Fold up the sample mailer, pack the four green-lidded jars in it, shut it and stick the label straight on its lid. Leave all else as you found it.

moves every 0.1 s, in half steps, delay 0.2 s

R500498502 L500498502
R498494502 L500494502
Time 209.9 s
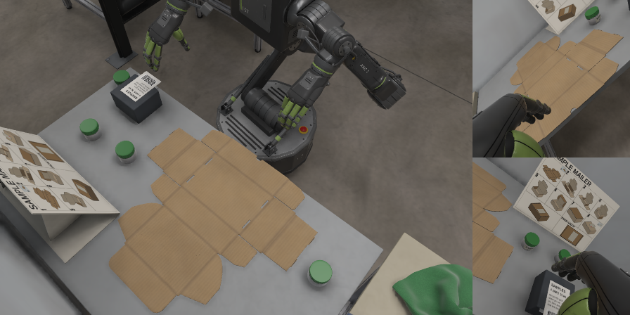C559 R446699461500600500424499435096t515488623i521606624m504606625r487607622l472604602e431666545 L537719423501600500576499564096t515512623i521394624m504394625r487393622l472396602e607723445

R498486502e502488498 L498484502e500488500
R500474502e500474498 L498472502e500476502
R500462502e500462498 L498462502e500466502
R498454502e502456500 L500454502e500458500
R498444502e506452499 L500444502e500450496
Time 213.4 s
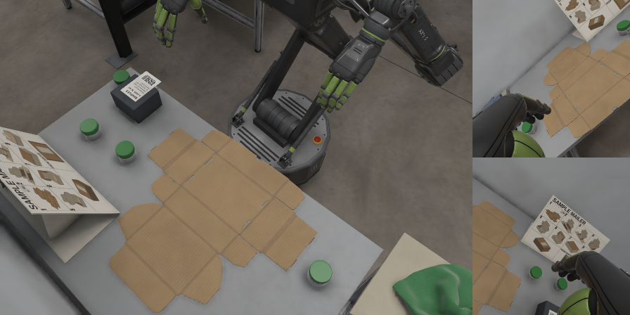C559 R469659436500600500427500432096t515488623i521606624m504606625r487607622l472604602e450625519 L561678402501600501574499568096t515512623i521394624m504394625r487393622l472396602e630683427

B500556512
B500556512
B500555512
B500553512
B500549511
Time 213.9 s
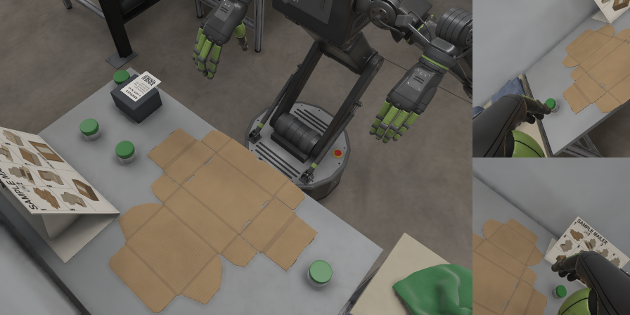C559 R495659410500600500430500429096t515488623i521606624m504606625r487607622l472604602e472625493 L588678380501600501570499571096t515512623i521394624m504394625r487393622l472396602e656683408

B500545510
B500540509
B500534507
B500527506
B500519504
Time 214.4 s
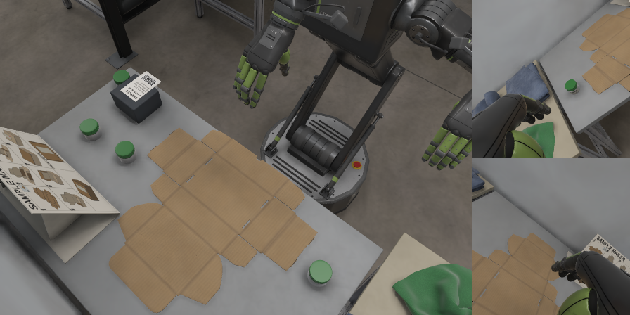C559 R516659391500600500432500426096t515488623i521606624m504606625r487607622l472604602e489625473 L610678365501600501568499574096t515512623i521394624m504394625r487393622l472396602e677682395

B500512503
hold
hold
B500500500
Lt500501499i500498499
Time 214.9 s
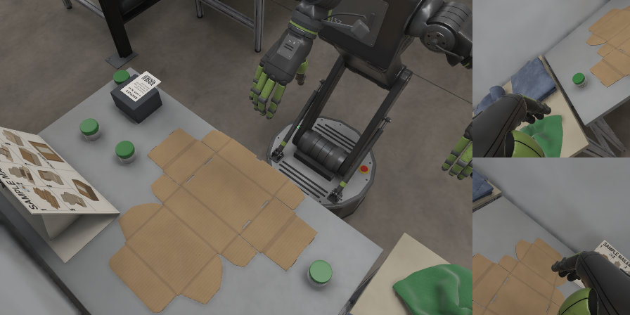C559 R520659386500600500433500426096t515488623i521606624m504606625r487607622l472604602e493625468 L615678361501600501567499574096t515512623i521394624m504394625r487393622l472396602e682682392

Lt500508497i500491496m500495498r500498499
Lt499515492i500484491m500490494r500492495l499495497
Lt501520487i500479485m500481487r500485490l499489492
Lt499516487i500483488m500482486r500483488l498482484
Li500490490l499487487
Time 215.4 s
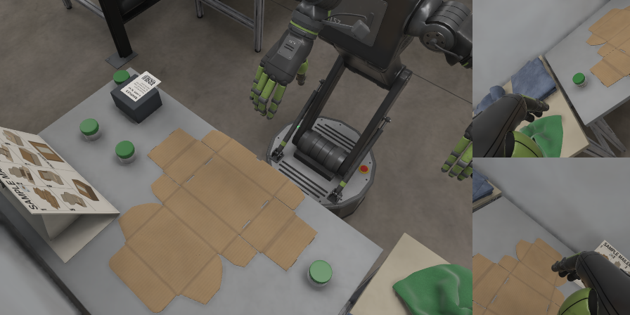C559 R521659386500600500433500426096t515488623i521606624m504606625r487607622l472604602e494625468 L616678361501600501567499574096t515526616i521381618m504383619r487385617l471391599e682683392

Lt500505495i500495494m500493494r500492494
Lt501502498m500497498r500494495l499496495
Lt501501499l500498497
Rt500499499i500502499 Ll500499499
Rt500492497i500509496m500505498r500502499 Ll500499500
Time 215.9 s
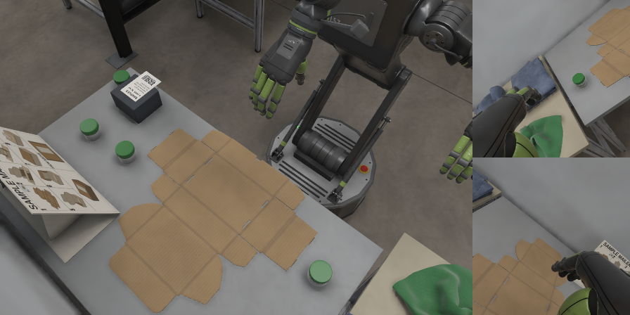C559 R521659386500600500433500426096t515488623i521606624m504606625r487607622l472604602e494625468 L616678361501600501567499574096t515536607i521370607m504370608r487370605l470376584e682683392

Rt498485492i500516491m500513493r500510495l499505497 Ll500499499
Rt499480487i500521485m500519487r500516490l499511492 Ll500499499
Rt500483487i500515488m500518486r500517488l498518484
Rt500491491i500510489m500512489l499513487
Rt501496495r500508493
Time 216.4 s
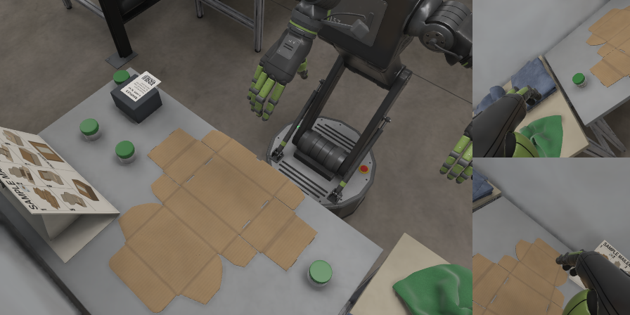C559 R521659386500600500433500426096t514469612i521624613m504624613r487622613l471615594e494625468 L616678361501600501567499574096t515536607i521370607m504370608r487369604l470376584e682683392

Rt501499498m500502498r500506495l499504495
Rt501499499
hold
Rl500501499 L496500498500498502500
L493504491500496504500
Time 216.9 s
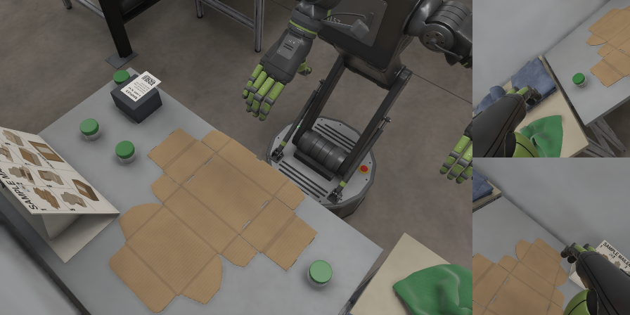C559 R521659386500600500433500426096t515464606i521629607m504630608r487631605l469625584e494625468 L616678361501600501567499574096t515536607i521370607m504370608r487369604l469375583e682683392

L488506483501494508500e494516499
L483510476501492512500e490522497
L478514466501488514500e488524497
L474520461501486514500e488528497
L467524455500486516500e481532496
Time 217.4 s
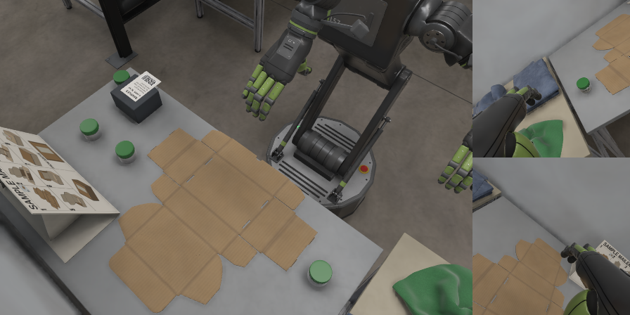C559 R521659386500600500433500426096t515464606i521629607m504630608r487631605l469625583e494625468 L612681355492600502561503579096t515536607i521370607m504370608r487369604l469375583e681686391

L461530452498486518500e475536495
L454532448498486518500e473538493
L448538445498486518500e469538491
L440540446496486519500e463538490
L432542451494488517500e459538488
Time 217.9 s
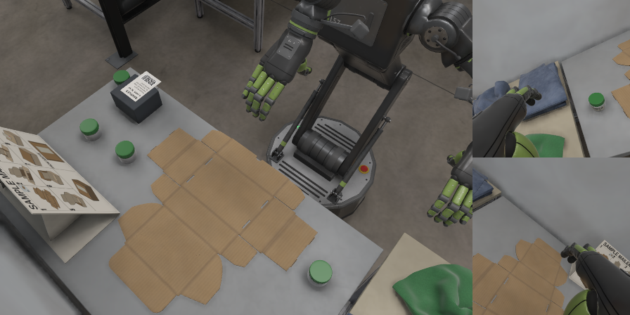C559 R521659386500600500433500426096t515464606i521629607m504630608r487631605l469625583e494625468 L599690340476597500550512586096t515536606i521370607m504370608r487369604l469375583e674694389

L423542454492490515500e454536487
L415542461489494513500e450532485
L408538467487498513500e448530485
L403536476485500512500e446526486
L400532486483502510500e446520486
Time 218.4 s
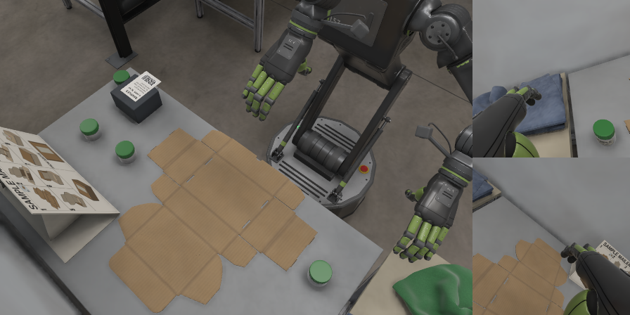C559 R521659386500600500433500426096t515464606i521629607m504630608r487631605l469625583e494625468 L577702327464593491541524588096t515536606i521370607m504370608r487369604l469375583e661703385

L397526497483506508500e446516486
L396520505481510508500e446512484
L399514513481512508500e450508485
L406512520481512506500e452504487
L412506523480512504500e455502489
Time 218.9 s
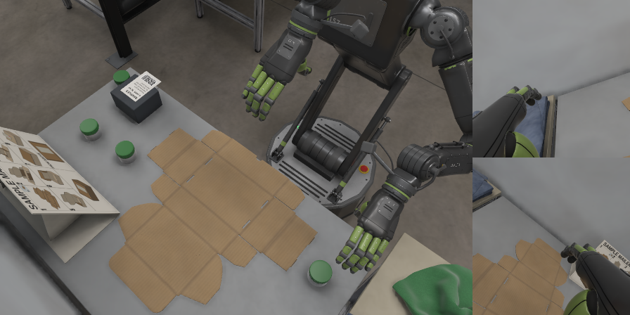C559 R521659386500600500433500426096t515464606i521629607m504630608r487631605l469625583e494625468 L548709325457588480545540580096t515536606i521370607m504370608r487369604l469375583e647707380

L420504526480514504500e459500490
L431502529482514504500e465498492
L442500526486512503500e471498493
L454498523488510501500e475498495
L468498519490508501500e481498496
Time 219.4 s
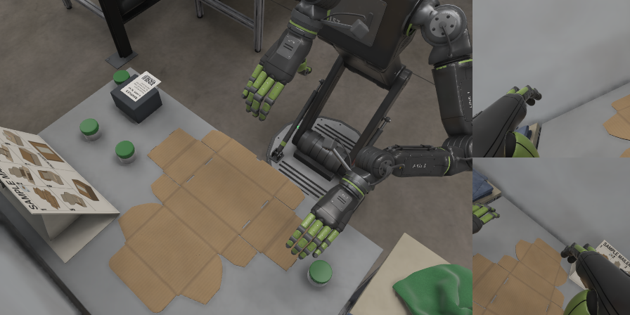C559 R521659386500600500433500426096t515464606i521629607m504630608r487631605l469625583e494625468 L527711331451582472553554566096t515536606i521370607m504370608r487369604l469375583e636706377

L479498514494506501500e490498497
hold
hold
hold
hold
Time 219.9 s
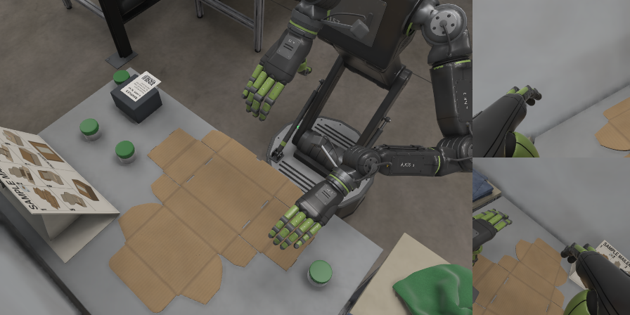C559 R521659386500600500433500426096t515464606i521629607m504630608r487631605l469625583e494625468 L522711334449581470555557561096t515536606i521370607m504370608r487369604l469375583e633706376

L500496504
L501494506
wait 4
R500500502498502496500
R504504502497504490500
R508508499494506483500e492506503
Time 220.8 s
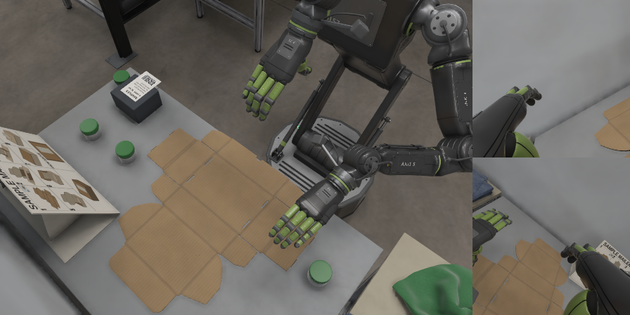C559 R521659386500600499433500426096t515464606i521629607m504630608r487631605l469625583e494625468 L522711334449581470555557561096t515536606i521370607m504370608r487369604l469375583e634706376

R510512497492510477500e490506505
R512514495491514471500e486510505
R515516494490518463500e485514506
R517516492489522455500e481516510
R519516492491526449500e479520510
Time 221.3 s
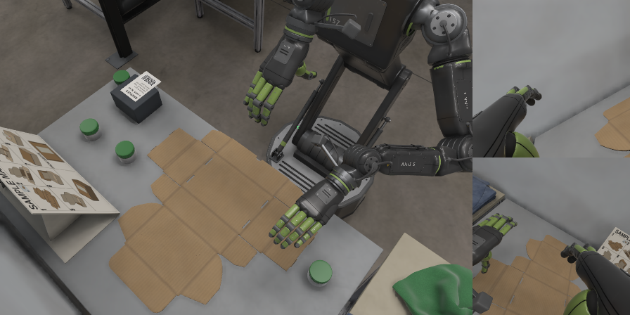C559 R524662384521597492427510432096t515464606i521629607m504630608r487631605l469625583e490627470 L522710334449581470555557561096t515536606i521370607m504370608r487369604l469375583e634706377

R519512492490530443500e475522513
R519508490491534437500e474524517
R515504490495540430500e474526517
R511500491498546424500e472526521
R507496489502550419500e470530523
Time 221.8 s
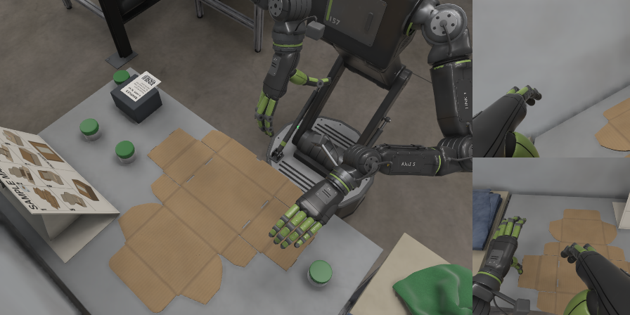C559 R531665380563572472426547452096t515464606i521629607m504630608r487631605l469625583e484633474 L522711334449581470555557561096t515536606i521370607m504370608r487369604l469375583e634706376

R497490488505554413500e470534525
R487488487508556409500e471534527
R475486489512558404500e471536529
R461486490518560400500e473536531
R449492491521560395500e474538535
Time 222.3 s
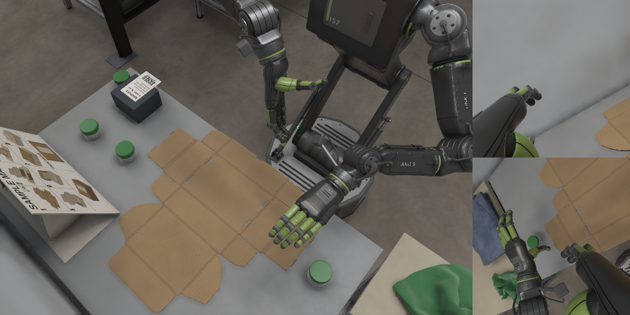C559 R531662374576513436471594484096t515464606i521629607m504630608r487631605l469625583e476642481 L522710334449581470555557561096t515536606i521370607m504370608r487369604l469375583e634706377

R437496493525560393500
R423500496527560391500
R416510501527560389500
R408520508525558389500
R405530514523556389500
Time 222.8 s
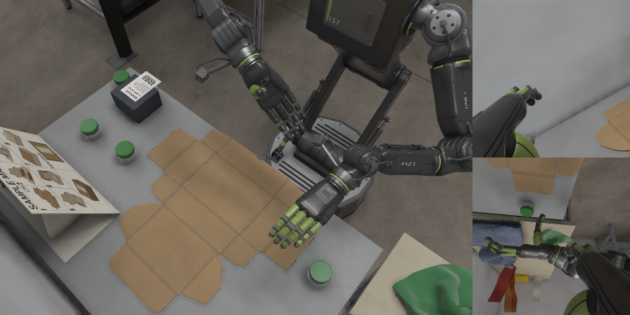C559 R512659370518480404564577496096t515464606i521629607m504630608r487631605l469625583e469651491 L522711334449581470555557561096t515536606i521370607m504370608r487369604l469375583e634706377

R402538520521554389500
R400546525519554391500
R405552530515552394500
R409556538511552398500e492532539 Le500500500
R412560543508550405500e492526537
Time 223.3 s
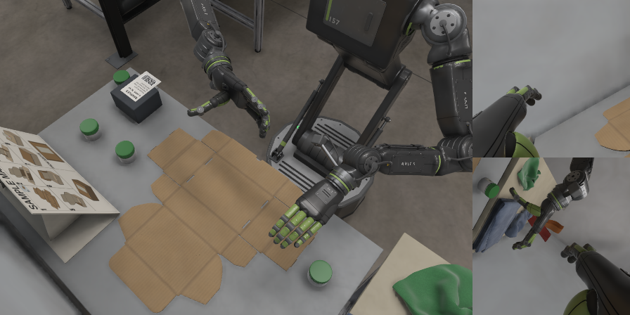C559 R482671374460516410590488458096t515464606i521629607m504630608r487631605l469625583e465660503 L522711334449581470555557561096t515536606i521370607m504370608r487369604l469375583e634706377

R418562547503550411500e496522535 L500496502
R427562550501550417500e497518530
R433562551500548424500e499520528
R441558552497546432500e499516530
R449554552496542442500e500512522
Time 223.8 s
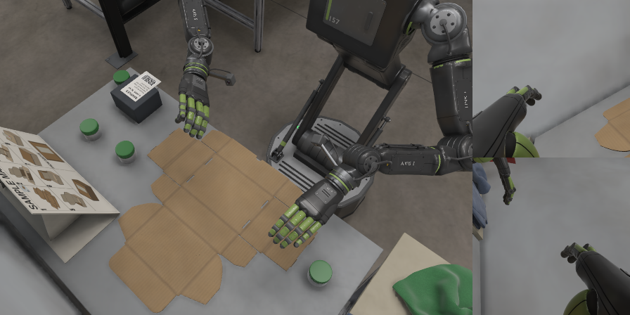C559 R459691387457560433524436427096t515464606i521629607m504630608r487631605l469625583e464666513 L522711334450581470555557561096t515536606i521370607m504370608r487369604l469375583e634705377

R457552549497538448500e500510522
R462542544497536456500e500504520
R472538541498530464500e501510512
R477526535497526472500e501506510
R483520526498520480500e501504506
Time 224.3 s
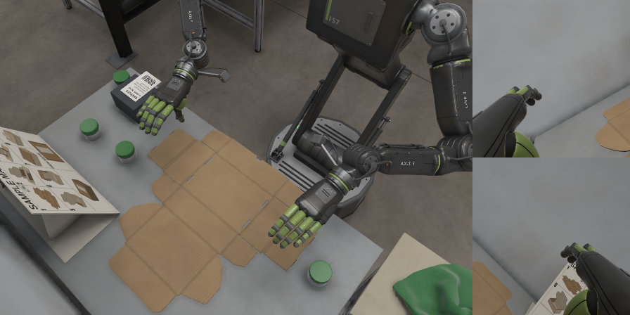C559 R446706400471578444463437432096t515464606i521629607m504630608r487631605l469625583e464669520 L522711334450581470555557561096t515536606i521370607m504370608r487369604l469375583e634706376

R490516519499514486500e500504504
R495506511e500500502
R500500504500502498500
hold
hold
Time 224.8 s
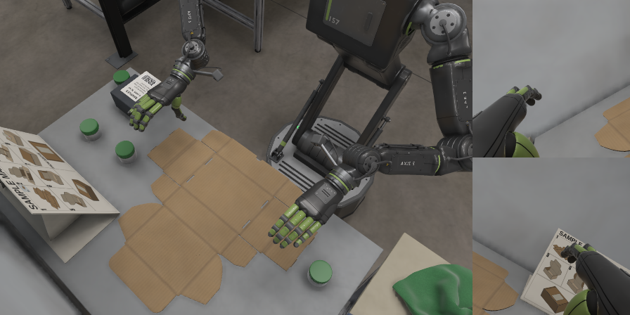C559 R443711406475581446445443439096t515464606i521629607m504630608r487631605l469625583e464669521 L522710334450581470555557561096t515536606i521370607m504370608r487369604l469375583e634706376

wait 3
R502496504
hold
hold
R498502496t500501501i500499501m500499501r500498502l500499502 L498504498t500499501i500501501m500502501r500501501l501501502
R482528478t500508508i500488510m500488510r500487510l503490511 L482530478t500491508i500512510m500512510r500512510l503510511
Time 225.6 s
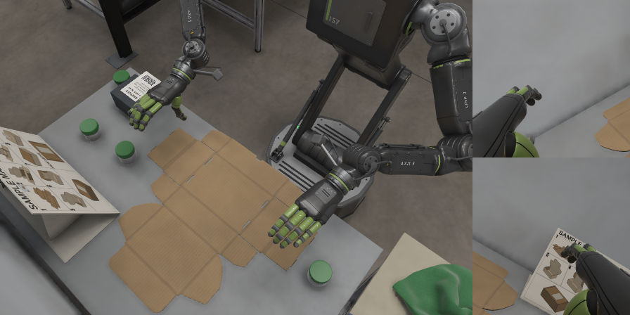C559 R443711406475581446445443439096t515464606i521629607m504630608r487631605l469625583e464669521 L522710334450581470555557561096t515536606i521370607m504370608r487369604l469375583e634706376

R463556458t500512510r500487510 L463558456t500488510m500512510
R457574450t500511508i500489509m500488509r500487509l502490510 L455572450500500502500t500489508i500512509m500512509r500513509l502510510
R459578456500500502500t500509505i500488508m500488508r500488508l500489509 L459578454t500492505i500512508m500513508r500513508l500511509
R470582467i500488507m500488507r500488507l500489508e516558446 L470584465i500512507m500513507r500512507l500511508
R479580476t500504502i500487506m500488505r500488505l500490507e521562454 L479582476t500497502i500512507m500512505r500511505l500510507
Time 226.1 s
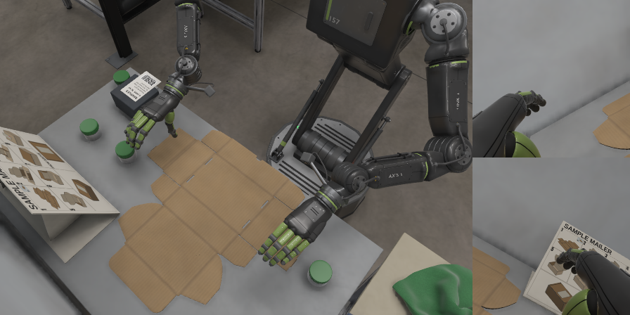C559 R435724397475581447445443439096t515475616i521617617m504617619r487617616l472614595e466679509 L513724325449581471555557561096t515525616i521383617m504383619r487383615l472386595e623710379

R491552489t500503502i500488504m500488503r500487502l501489506e515542472 L491554491t500497502i500512504m500512502r500511502l500511506
Rt500505503i500490502m500489501r500487500e507518491 Lt500494503i500510502m500512500r500511501
Rt500508504i500488501m500487500r500489500 L502498500t500491504i500511501m500512500r500513500
Rt500509504i500488500m500489500r500488500 Lt500487504i500512500m500512500r500512500
R502500500t500511503i500489500m500488500r500488500l500498501 Lt500489503i500511500m500512500r500512500l501506503
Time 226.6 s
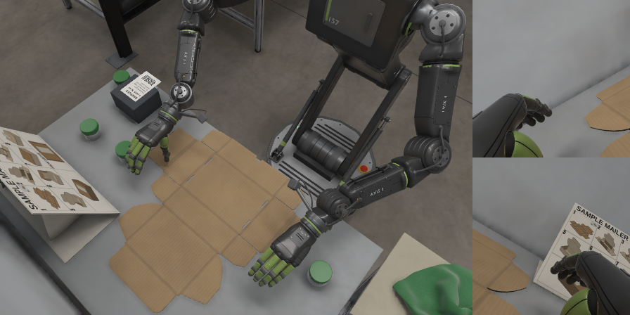C559 R430738392475581447445443439096t515483621i521598625m504598625r487596622l473597606e469688504 L509738321449581470555557561096t515517621i521402625m504404625r487402622l472403606e618713381

Rt500510502i500489500m500488500r500488500l500487503 Lt500491502i500511500m500512500r500512500l501518503
Rt500510501i500488500m500488500r500488500l500480503 Lt500486501i500511500m500512500r500512500l501519503
Rt500512500i500488500m500488500r500488500l500483502 Lt500488500i500512500m500512500r500512500l500514500
Rt500511500i500488500m500488500r500488500l500487500 L502496500t500490500i500512500m500512500r500512500l500511500
Rt500511500i500487500m500488500r500488500l500488500 Lt500491500i500512500m500512500r500512500l500511500
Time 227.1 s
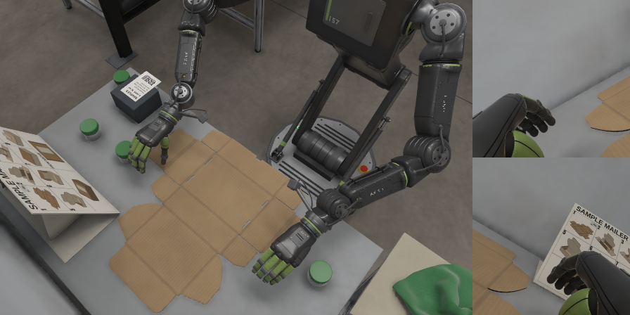C559 R431738392475581447445443439065t515499625i521578626m504579625r488577622l473581609e469688504 L509738320449581470555557561062t515498625i521421626m504423625r487422622l473421609e617713381

Rt500511500i500492500m500493500r500495500l500490500 Lt500489500i500511500m500505500r500505500l500505500
Rt500512500i500494500m500495500r500495500l500495500 Lt500489500i500506500m500505500r500505500l500505500
Rt500512500m500496500r500498500l500497500 Lt500488500i500504500m500503500r500503500l500503500
Rt500513500i500498500l500499500 Lt500487500
Rt500507500m500499500 Lt500497500
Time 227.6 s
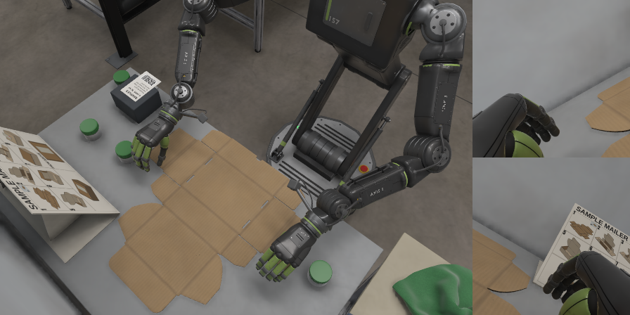C559 R431738392475581447445443439033t515517625i521564626m504565626r487564622l472566609e469688504 L509738320449581470555557561032t515482625i521436626m504435625r487434622l472433609e617713381

Rt501511497i500494498m500497498 Lt501488497i500506498m500503499r500501500
R502504502t500504500i500499500m500499500 L502504502t500496499i500501499m500501500
R502522504t500511497i500495498m500497499 L502524504t500488497i500504498m500502499
R500538504t501517495i500492498m500496499 L500540504t501485496i500506498m500503499
R500544504t499499501i500503501m500502501e513532491 L500544504
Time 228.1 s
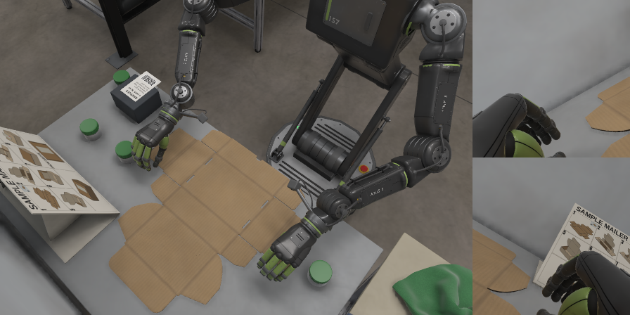C559 R431739392475581447445443439015t516530624i521560625m504561625r488563622l472565609e469690503 L509739320449581470555557561014t516469623i521440624m504439625r487437622l473435609e617714382

R503542506m500503501e513530491 L502542504t499506503i500495502m500498501
R505536506e515532494 L505538506m500496501
R511526513i500502500e511524505 L511526513
R527514529e501510526 L525514530
R541508542e494502543 L539502542t500503500i500499500
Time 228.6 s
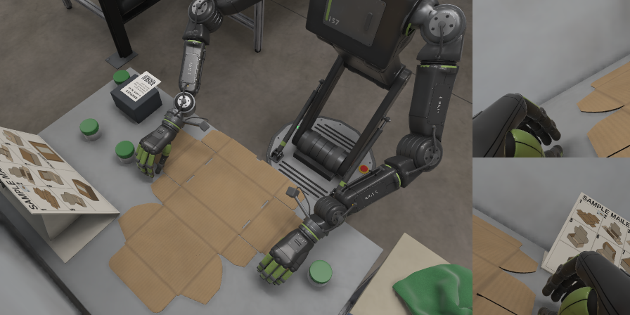C559 R431750393475581447445443439013t515534624i521562626m504562625r488563622l472565609e472697503 L510751321449581470555557561013t515466624i521439625m504438625r487437622l473435609e616719387

R543504548t499491502e495502549 L545502548t500505500
R543504548t499489502e497500547 L543502546
R543504546t499488502e497496545 L541502546500500498500t499506501
R545506546t499488502e498498542 L543502546t499506501
R545508548500498498500t499488503e501498544 L543502548
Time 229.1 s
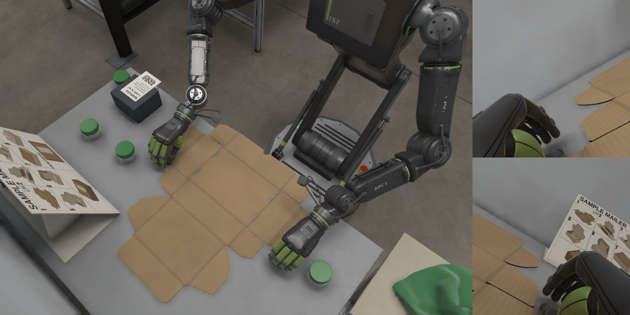C559 R441751404474580446445442440011t516536623i521562625m504562625r488563622l472565609e471697516 L520751332449580470555558561014t515466623i521437625m504437625r487437622l473435609e629725393

R538506540t498487503 L536502540t499507502
R523508524t498486503 L520502522
Rt498486503 Lt500507502e508498499
Rt498485503
Rt498484503
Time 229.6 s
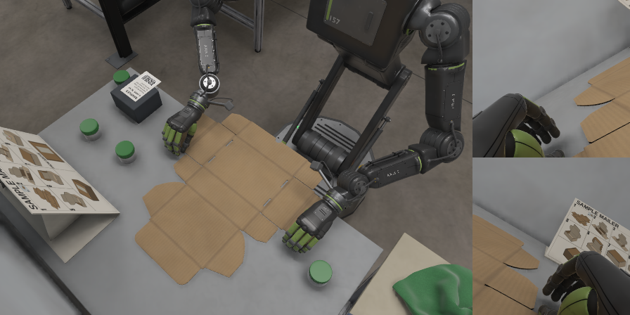C559 R449751413475580445445442440012t516535623i521562625m504562625r488563622l472565609e471696523 L528751341449580470555558561015t515467624i521437625m504437625r487437622l473435609e638727398

R506496503t498482502i500501500m500501500r500501500l500501500 L498498498t499508501r500499500
R512466503502496500500t498481502 L489478489500502496500
R529444507502492502500t498478501i500506500m500506500r500506500l500506500 L482464486499508492500t499509501i500498500m500498500r500498500l500498500
R558448520500484502500t500492500 L485464490501518486500t500502500r500498500
R586464535500478502500t501501499i500509500m500509500r500509500l500509500e498474542 L491476495502526480500t500499499i500496500m500496500r500497500l500496500
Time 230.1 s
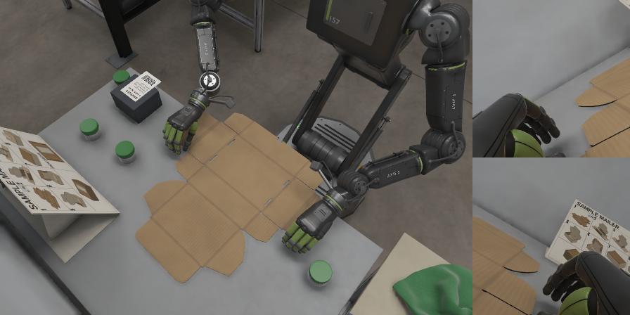C559 R450746413476580446447442438029t514519626i521563625m504563625r488564622l472566609e470692526 L526749339450581470557557560022t515474625i521437625m504437625r487436622l473435609e637723392

R597474540500478502500t502506499 L495480494501528476500t500497499
R594476536500478502500t501501499i500509500m500509500r500508500l500509500 L495482494501528476500t500500499i500496500m500496500r500496500l500496500
R594480536500476502500 L494482497502528478500t500501500
R596480534498478502500t500496500i500506500m500506500r500505500l500505500 L492482497502528478500t500503500i500496500m500497500r500496500l500496500
R600490530494486503500r500503500e507510511 L492482497501528476500
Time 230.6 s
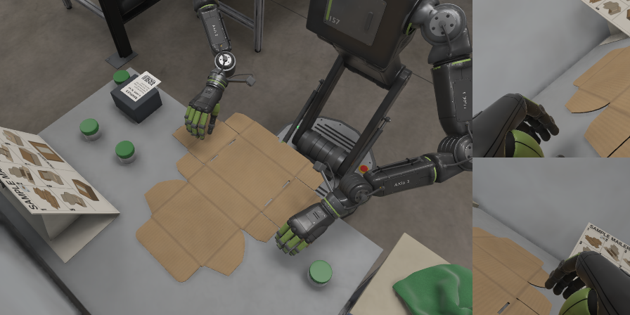C559 R474737422485580442461441429044t515517625i521576625m504576625r487576622l472579610e470688537 L524744338462591482580542543027t515474624i521432625m504432625r487432622l472430609e635701374

R603502521490496505500t501500500i500501500m500501500r500501500l501500500e509534491 L492482497501528476500t500504500i500496500m500496500r500497500l500496500
R604512511487506507500t500501500i500499500m500499500l500499500e517564470 L490484499502528478500i500498500m500497500l500498500
R607518505483512508500t500504500m500499500r500498500l500498500e530590457 L492486501499528486500t500504500i500497500m500496500r500497500l500497500
R607520505481514508500t500508499i500497500m500498500e545602451 L499488506496528504500m500498500
R607522505481514510500t500502500i500499500m500499500r500497500l500498500e559604450 L505490508494528517500t500503500i500497500m500497500r500496500l500497500
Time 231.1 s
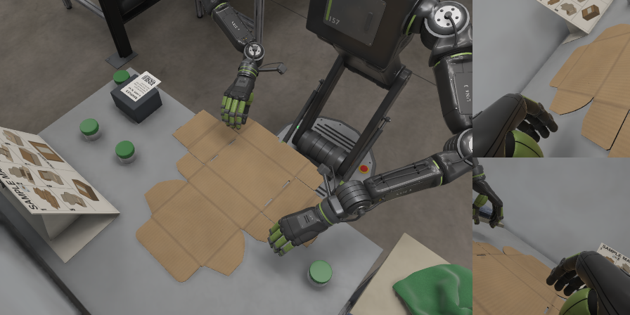C559 R502737427483574435468434433049t515515625i521579625m504579625r487579622l472581609e475701534 L522740337479597490596522519036t515479624i521428625m504427625r487427622l472425609e627688368

R609522505481514510500t501508499i500495500m500497500e571602450 L509490505492528523500
R601524501479514510500t500499500i500499500m500499500r500497500l500497500e582592453 L507490507492528523500t500503500i500497500m500497500r500497500l500497500
R582534495477514512500t501508499i500496500m500497500e582578457 L505492508492528523500r500498500
R563546487475512515500t500499500i500499500m500499500r500497500l500496500e580564457 L503492508492530523500t501504500i500497500m500497500r500497500l500496500
R548558481474512517500t500508499i500495499m500497499e578552456 L503496508492530521500
